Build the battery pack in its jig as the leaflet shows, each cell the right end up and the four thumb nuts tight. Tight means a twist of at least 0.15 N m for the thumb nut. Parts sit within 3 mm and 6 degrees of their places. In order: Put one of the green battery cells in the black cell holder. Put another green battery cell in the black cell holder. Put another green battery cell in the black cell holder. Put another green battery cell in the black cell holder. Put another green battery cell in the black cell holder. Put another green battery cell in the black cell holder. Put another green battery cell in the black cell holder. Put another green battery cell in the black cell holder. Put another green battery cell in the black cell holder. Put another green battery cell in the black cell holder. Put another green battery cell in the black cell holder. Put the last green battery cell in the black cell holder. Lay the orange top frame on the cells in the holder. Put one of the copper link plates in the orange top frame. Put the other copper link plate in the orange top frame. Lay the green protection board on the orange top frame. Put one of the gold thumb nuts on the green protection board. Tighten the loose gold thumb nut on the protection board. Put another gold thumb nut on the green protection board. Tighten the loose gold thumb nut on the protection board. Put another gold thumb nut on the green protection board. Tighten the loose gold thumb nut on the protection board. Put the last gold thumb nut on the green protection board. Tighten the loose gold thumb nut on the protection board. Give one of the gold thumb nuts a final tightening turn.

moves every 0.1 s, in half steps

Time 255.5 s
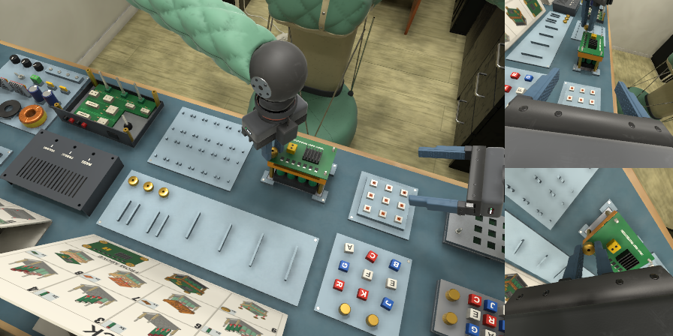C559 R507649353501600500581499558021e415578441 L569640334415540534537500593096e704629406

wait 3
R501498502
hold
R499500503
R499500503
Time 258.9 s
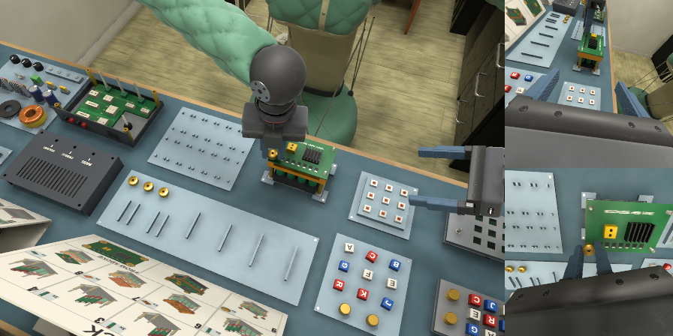C559 R507651353501600499598499480020e418573442 L569640334415540534537500593096e703629406

R499500503500614500500
R499500503500616500500e528468496
R499500503500618500500
R499500503500614500500e533466496
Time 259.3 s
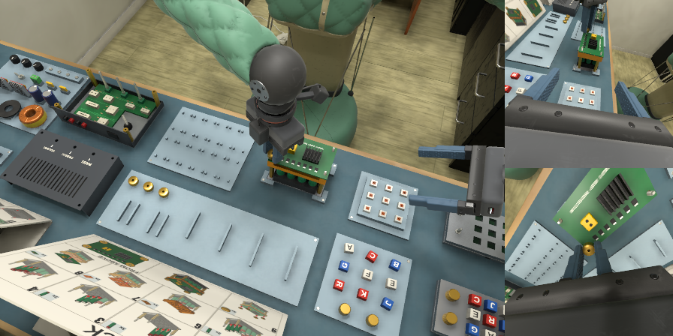C559 R506651353500600499551499414020e422564443 L569640334415540534537500593096e703629406

R499500503500614500500
R499500503500614500500e537466497
R499500503500608500500
R499500503500568500500
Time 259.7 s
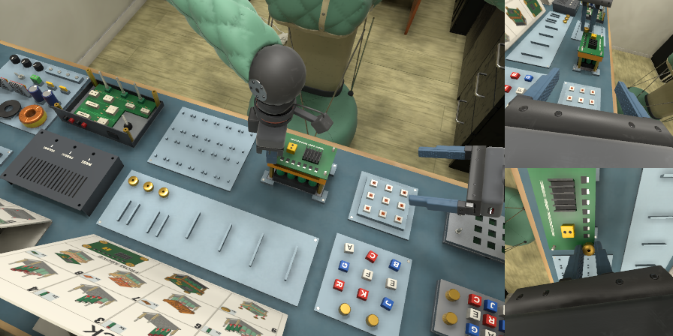C559 R506651354500600499476500403020e427555445 L569640334415540534537500593096e703629406

R499500503500528500500
hold
hold
R499498503501546502500e526488490
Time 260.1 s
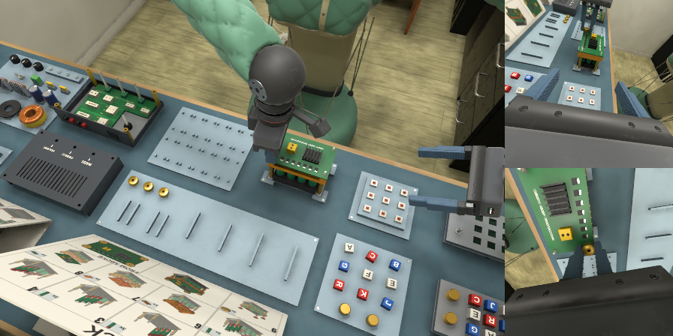C559 R506651354500600500468500405020e428554446 L569640334415540534537500593096e703629406

R501498504501592502500
R501498504500612500500e552462496
R501498504500612500500
R500498504500614500500e561460497
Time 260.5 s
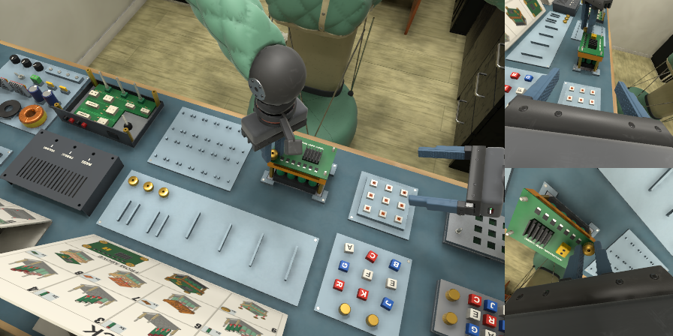C559 R506651354500600500410500457020e436545447 L569640334415540534537500593096e703629406

R500498504500616500500
R500498504500616500500
R500498504502614499500e571466497
R500498504502614499500
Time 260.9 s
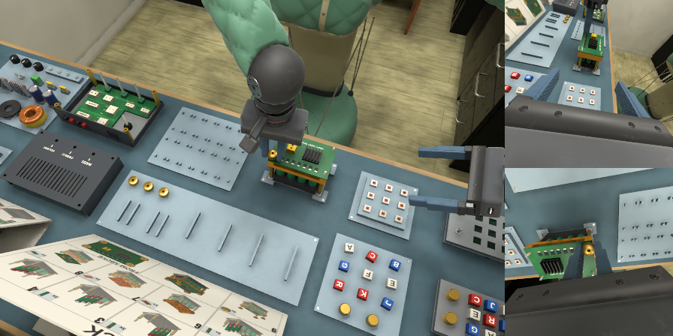C559 R507651354501600500408501538020e448534450 L569640334415540534537500593096e703629406

R500498504503614501500
R499498503501614502500
R499498503501614502500
R499498503500614500500
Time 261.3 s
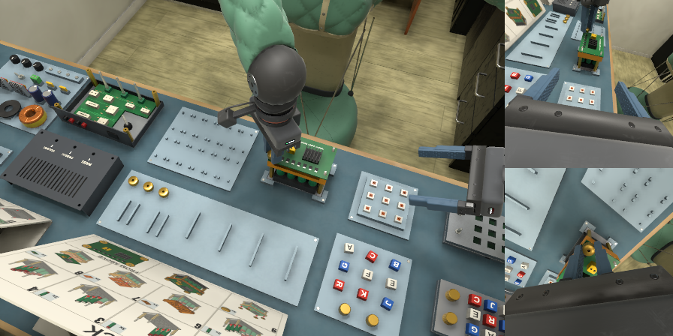C559 R507651354501600500465500594020e464526452 L569640334415540534537500593096e703629406

R500498504500614500500e560492490
R500498504502616499500e529506485
R500498504502606499500e508514482
R500498504502568499500e502516482
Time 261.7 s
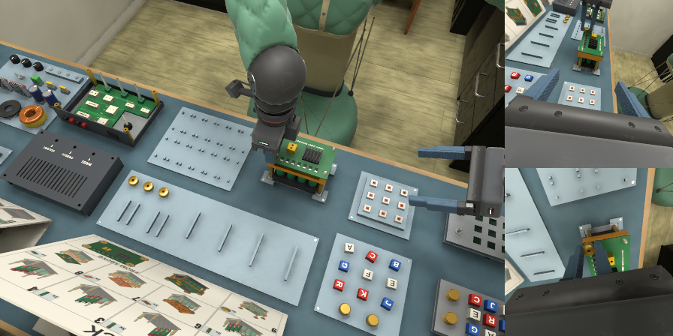C559 R507651353501600500541500591020e472522453 L569640334415540534537500593096e703629406

R500498504500524500500
R500498504500504500500
hold
R500498504502500499514
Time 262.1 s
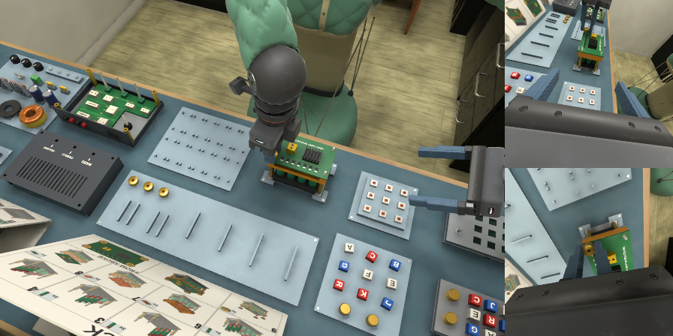C559 R507651353501600499546500589020e472522453 L569640334415540534537500593096e703629406

R500498504500500500507
R500498504500498500500
hold
hold
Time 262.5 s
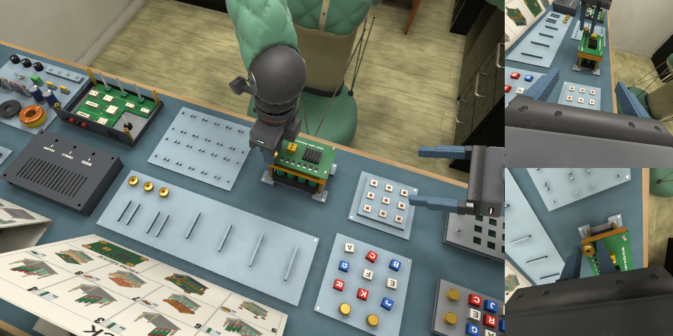C559 R507651354501600500545500589027e472522453 L569640334415540534537500593096e703629406

hold
R499496503500492500500
R499496503500454500500
R499498503500412500500e424548473
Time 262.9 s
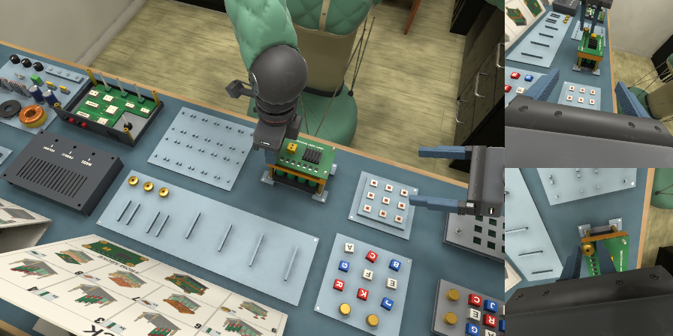C559 R507651354501600500525499597027e469523453 L569640334415540534537500593096e703629406

R499500503500390500500e367582464
R496498501500386500500e339614458
R494496500497388499500e371608463
R498496501497386499500
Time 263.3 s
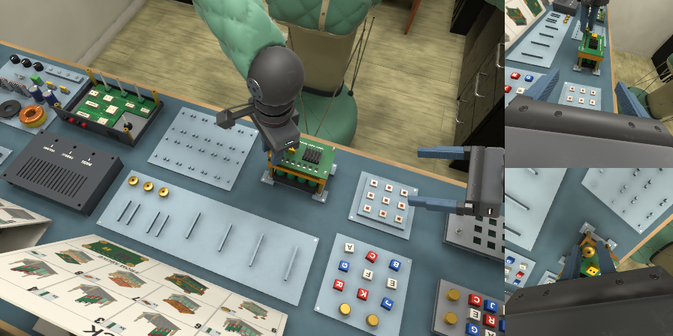C559 R507651354501600500446500584027e441540448 L569640334415540534537500593096e703629406

R504496505498386501500
R503496503500388500500
R499498503500386500500
R496500501500384500500e468562478
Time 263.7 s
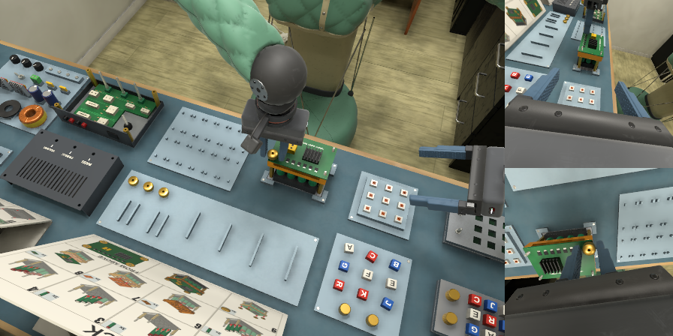C559 R507651354500600501402500518027e430552446 L569640334415540534537500593096e704629406

R497498503500384500500
R501496504500384500500
R501496502498386501500e480556480
R501498502497384499500
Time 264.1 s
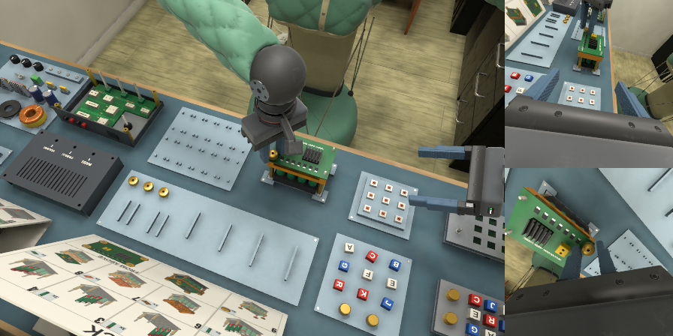C559 R506651354499600500421499438027e423561444 L569640334415540534537500593096e703629406

R501498502500386500500e487552481
R499498503500386500500
R499496503500384500500e489550483
R500498504500386500500
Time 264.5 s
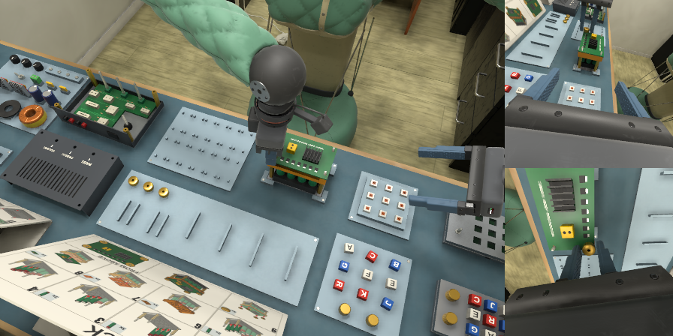C559 R506651354500600499492499400027e418570442 L569640334415540534537500593096e703629406

R500498504500384500500e494546483
R499500503500386500500
R499498503500384500500
R499498503500386500500e496542484
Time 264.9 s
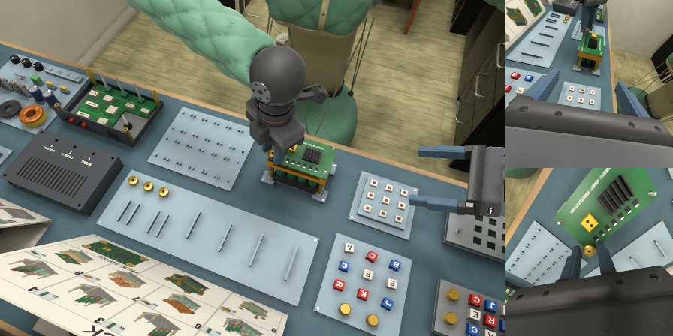C559 R506651353500600499568499426027e415578441 L569640334415540534537500593096e704629406

R499496503500384500500
R501496502498384501500e501536485
R499498503498386501500
R499498503500384500500e501536487
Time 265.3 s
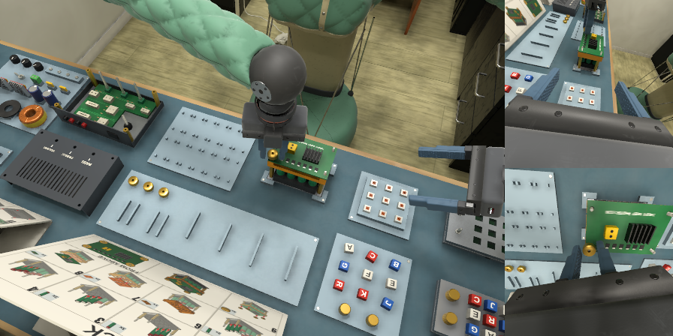C559 R507651353501600499600499501027e413584440 L569640334415540534537500593096e704629406

R499498503500386500500
R501498502500394500500
R501498502500430500500
R499498503
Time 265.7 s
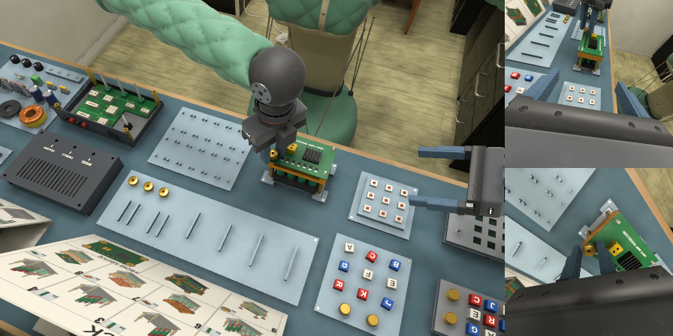C559 R507651353501600500581499559027e412590439 L569640334415540534537500593096e704629406

hold
hold
R499496503500500500488
hold
hold
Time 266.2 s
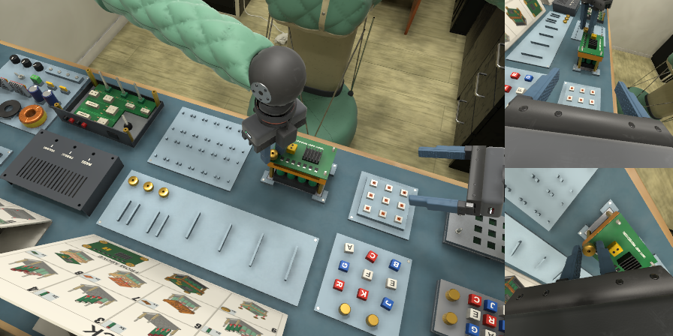C559 R507651353501600500581499559021e412590439 L569640334415540534537500593096e704629406

hold
hold
hold
R499498503498524501500e511496494
R499498503500568500500
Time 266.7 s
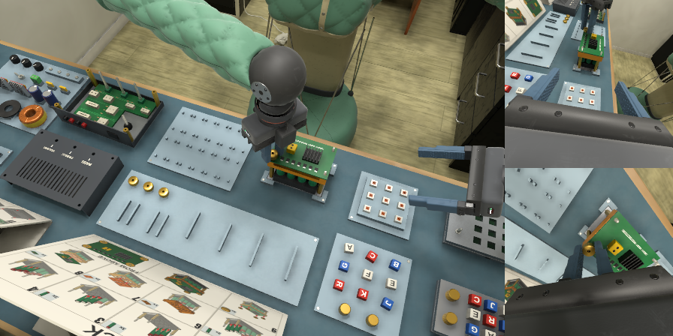C559 R507651353501600499588499548021e413589439 L569640334415540534537500593096e704629406

R499498503500602500500e515484494
R499496503500614500500
R501496502500616500500e516478496
R501496502500616500500
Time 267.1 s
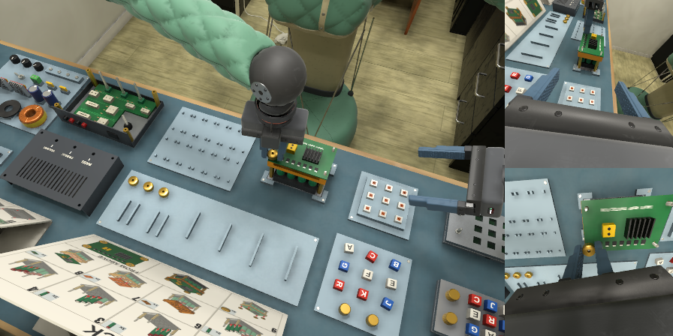C559 R507651353501600499595499469021e414584440 L569640334415540534537500593096e703629406

R501496502500614500500
R499496503500616500500e518476496
R499496503500614500500
R499496503500616500500
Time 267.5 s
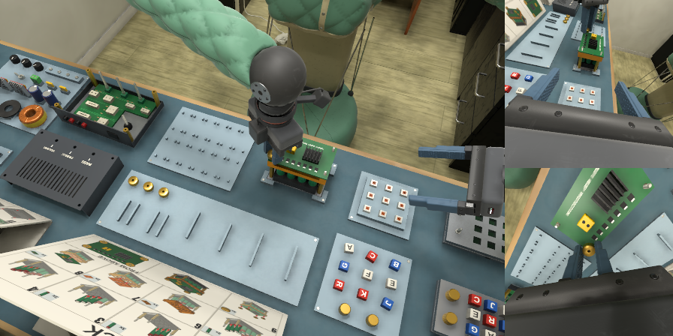C559 R506651353500600499542499409021e416577441 L569640334415540534537500593096e703629406

R499494503500614500500e520472497
R499494503500616500500
R499494503500618500500
R499496503500616500500e527468498
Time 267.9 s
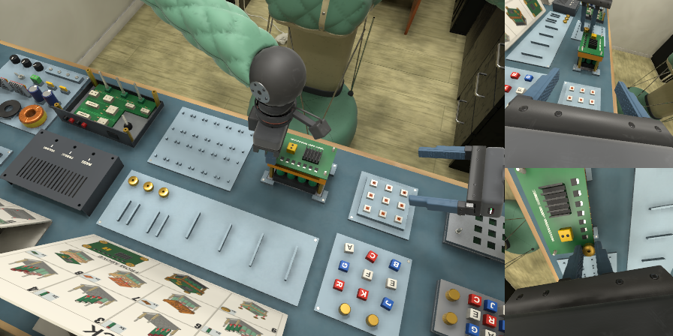C559 R506651354500600500460500408021e419570442 L569640334415540534537500593096e704629406

R497496503500614500500
R498496505501614502500
R498496505501616502500e533466496
R500496504500612500500
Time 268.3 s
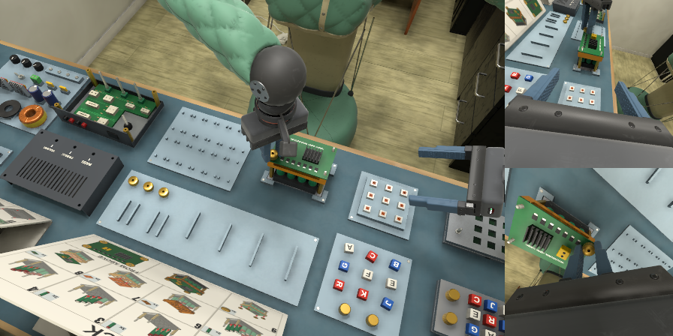C559 R506651354500600500406500466020e423561444 L569640334415540534537500593096e704629406

R499496503500616500500e539464496
R499496503500616500500
R499496503500616500500e546462498
R499496503500614500500
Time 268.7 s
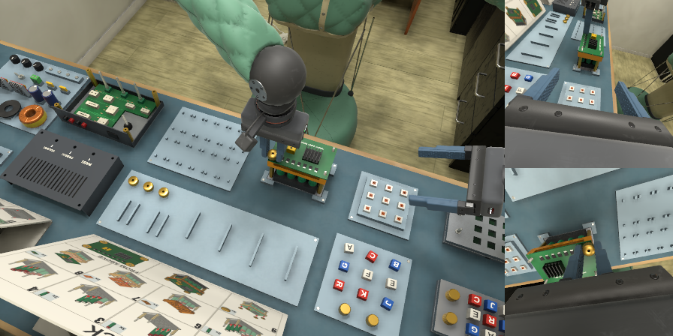C559 R507651354500600500412500548020e430551446 L569640334415540534537500593096e703629406

R499496503500614500500
R499496503502614499500e556462496
R499496503502614499500
R499496503501614502500
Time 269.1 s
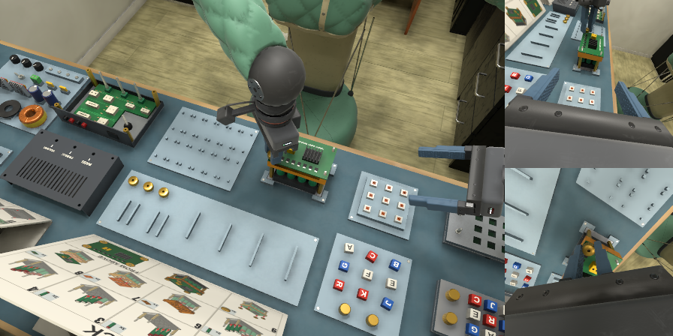C559 R507651354502600500474500597020e440541448 L569640334415540534537500593096e703629406

R499496503501616502500
R499496503501616502500
R499496503500590500500
R499496503500546500500
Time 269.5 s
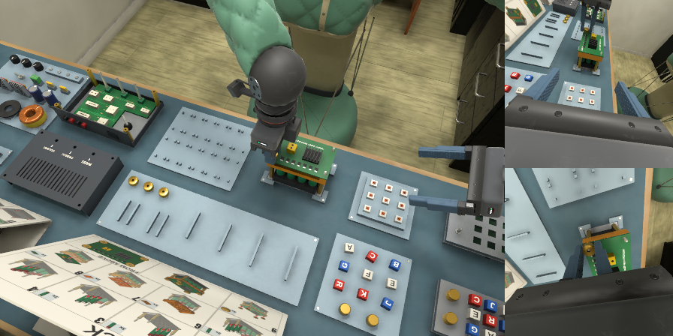C559 R507651353501600500544500590020e453532450 L569640334415540534537500593096e703629406

R499496503500514500500
hold
hold
R499496503500500500514
R499496503500500500507
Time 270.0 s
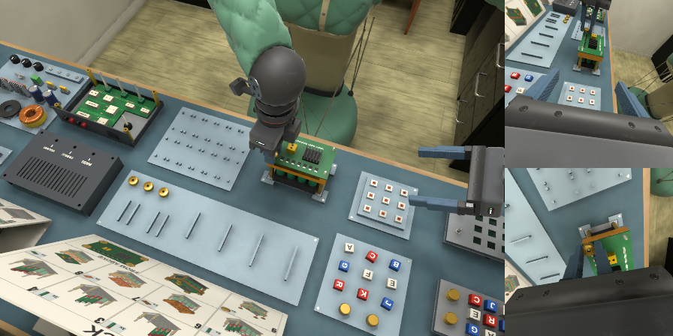C559 R507651353501600500546500589020e454531451 L569640334415540534537500593096e703629406

hold
hold
R500496504500474500500
R500496504500430500500e437560474
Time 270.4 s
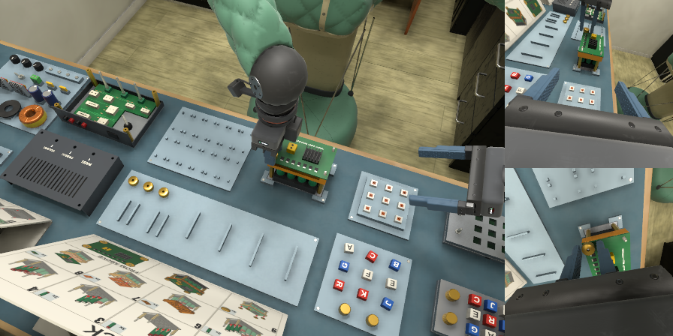C559 R508651354501600500534499594027e453531450 L569640334415540534537500593096e703629406

R497498503500400500500
R494500502500386500500
R499496503500384500500
R501496504498384501500
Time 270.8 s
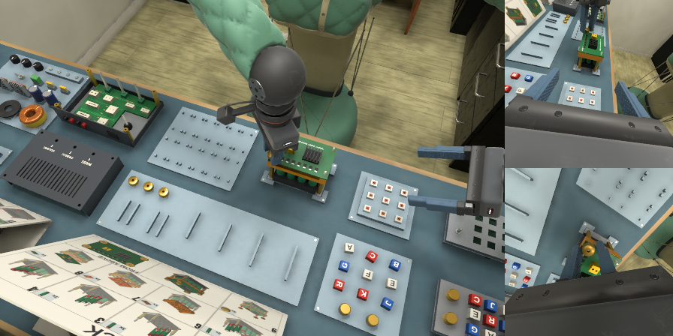C559 R507651354500600501456499590027e437544448 L569640334415540534537500593096e703629406

R501498504498386501500
R499498503500384500500
R498498501500386500500
R498498501499384498500e471560479
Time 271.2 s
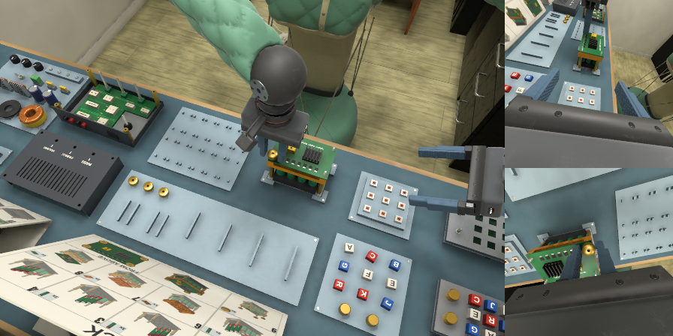C559 R507651354500600501404499528027e428555445 L569640334415540534537500593096e703629406

R501498504499382498500
R501496504500384500500
R499496503498386501500e482554481
R499498503500386500500
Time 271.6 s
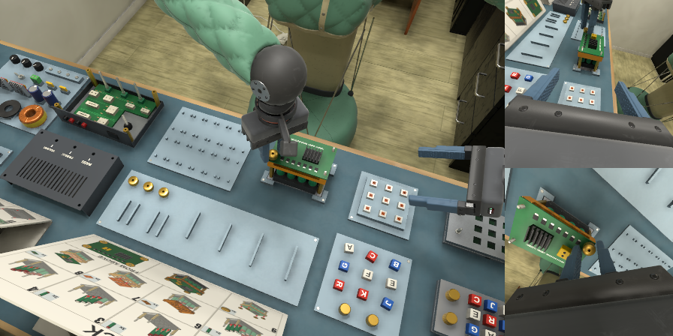C559 R506651354499600500415499448027e422564443 L569640334415540534537500593096e704629406

R499498503500384500500
R499498503500384500500e489550481
R499498503500386500500
R499496503500384500500e494544483
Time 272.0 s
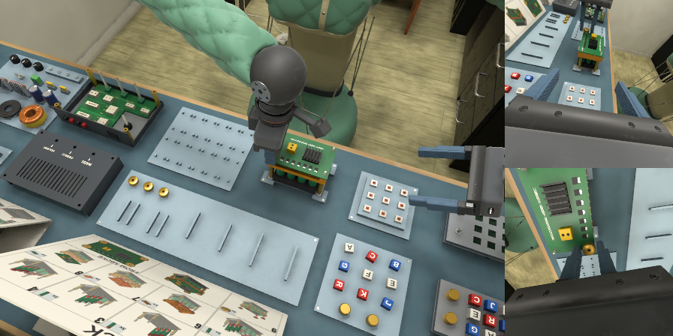C559 R506651354499600500482500402027e418572442 L569640334415540534537500593096e703629406

R499498503499384498500
R499498503500386500500
R499498503498386501500e499540485
R501498502500386500500
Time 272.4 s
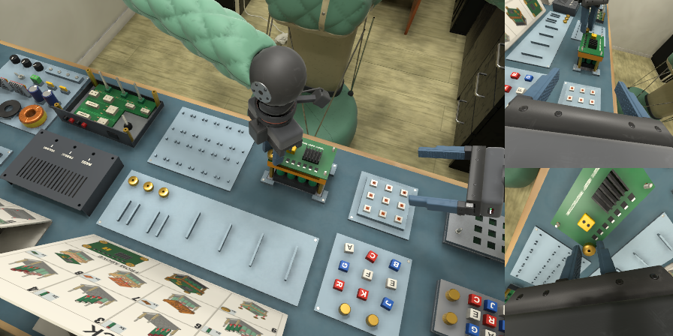C559 R506651353500600499560499420027e415580440 L569640334415540534537500593096e704629406

R499496503500384500500
R499498503500384500500e501538487
R499498503500384500500
R501496504498388501500e503532486
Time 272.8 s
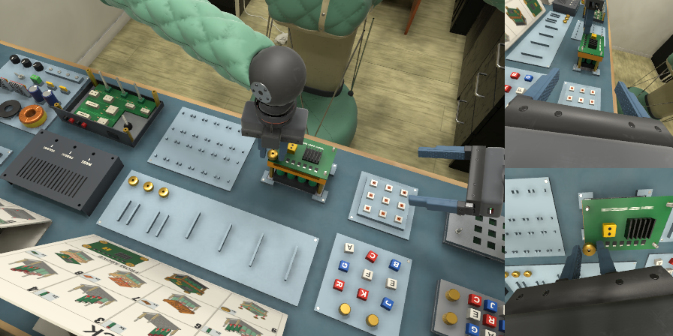C559 R507651353501600499600499491027e413586440 L569640334415540534537500593096e703629406

R500498504500386500500
R499496503500386500500e504530488
R499498503500408500500
R499496503500454500500
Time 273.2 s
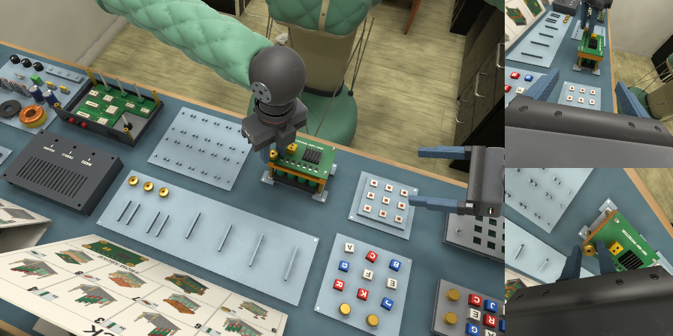C559 R507651353501600500582499557027e412591439 L569640334415540534537500593096e704629406

hold
hold
hold
R501496502498502501488
hold
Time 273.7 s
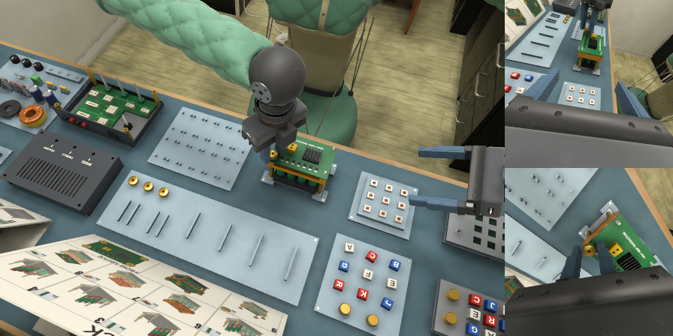C559 R507651353501600500581500559027e412591439 L569640334415540534537500593096e704629406

R499496503500500500500
hold
hold
hold
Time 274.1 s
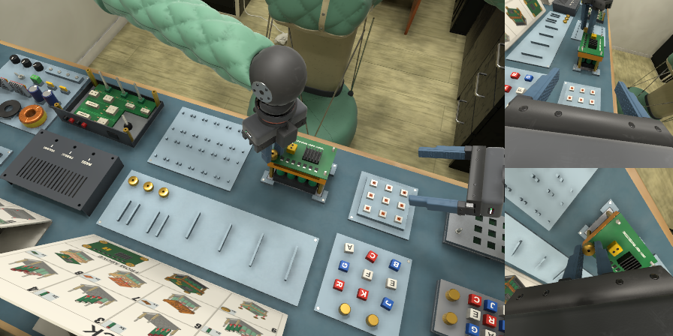C559 R507651353501600500581500559021e412591439 L569640334415540534537500593096e704629406

R500498504499524498500
R500498504499568498500
R500498504500602500500e512486493
R499498503502616499500
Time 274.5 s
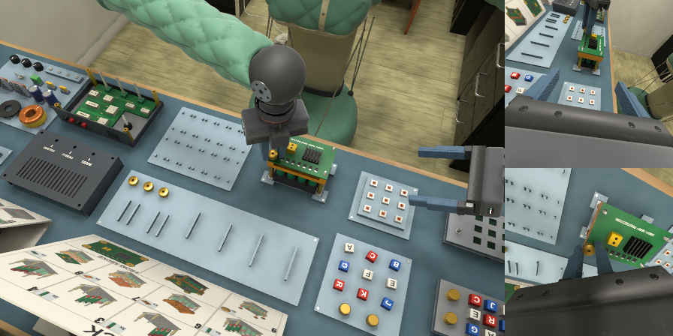C559 R507651353501600499599499511021e412589439 L569640334415540534537500593096e704629406

R501498502502618499500e517480494
R499498503500616500500
R499498503500616500500
R499498503500616500500e518478496
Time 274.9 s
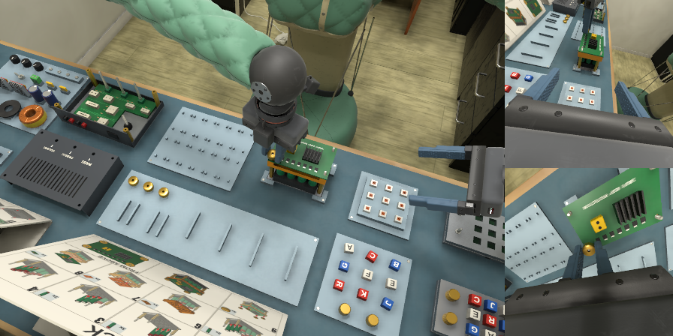C559 R506651353500600499575499434021e414584440 L569640334415540534537500593096e703629406

R499498503500616500500
R499498503500614500500
R499498503500616500500e519476495
R499498503500614500500
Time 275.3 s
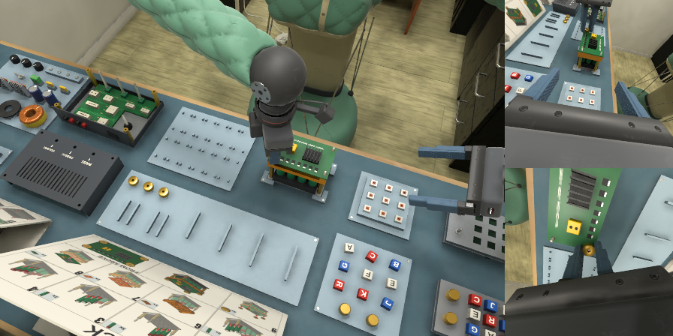C559 R506651354500600499501499400021e416577441 L569640334415540534537500593096e703629406

R499496503500614500500e522472496
R499496503500614500500
R499496503500614500500e525470497
R499496503500614500500
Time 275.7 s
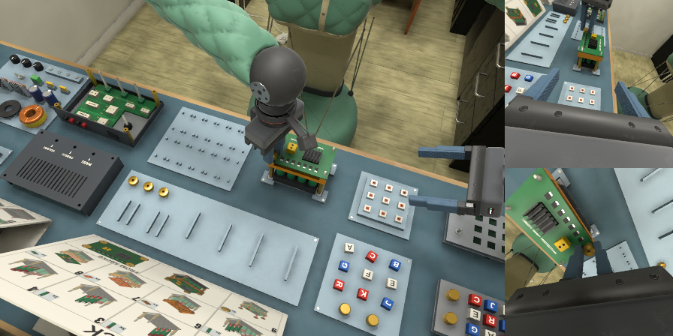C559 R506651354500600500427500432020e419569442 L569640334415540534537500593096e704629406

R500496504500614500500
R500496504500614500500e531466497
R500496504500612500500
R500496504500616500500
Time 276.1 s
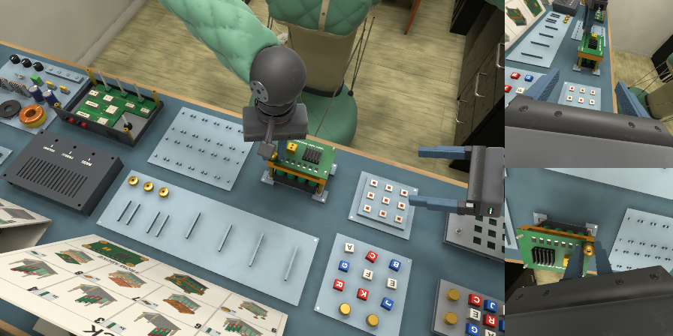C559 R507651354500600500400500506020e424560444 L569640334415540534537500593096e704629406

R500496504502618499500e541464495
R500496504502618499500
R500496504500614500500
R501496504500616500500
